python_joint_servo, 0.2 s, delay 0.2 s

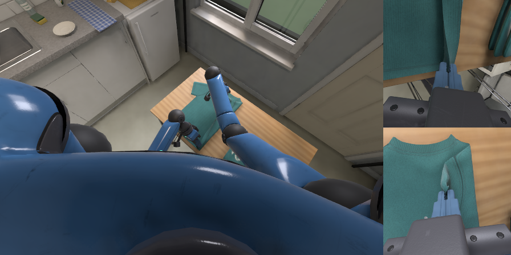R joints -25 32 64 -26 -105 48, 581 -89 898, 3 -46 -89, -47 -79 40, 3. L joints -18 -14 119 36 -104 -2, 279 16 882, -22 -52 -82, -42 -71 56, 5. Torso joints 720. Base. Camera 85 12 1620, 36 8 -93, 21 -98 0
right.servo_j([-0.434, 0.566, 1.115, -0.462, -1.840, 0.832])
right.gripper.move(0.003)
left.servo_j([-0.323, -0.252, 2.074, 0.622, -1.823, -0.029])
left.gripper.move(0.005)
torso.move(0.720)
base.move(0.000, 0.000, 0.000)

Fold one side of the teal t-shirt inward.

right.servo_j([-0.460, 0.655, 0.873, -0.475, -1.753, 0.907])
right.gripper.move(0.001)
left.servo_j([-0.250, -0.242, 2.001, 0.698, -1.824, -0.100])
left.gripper.move(0.007)
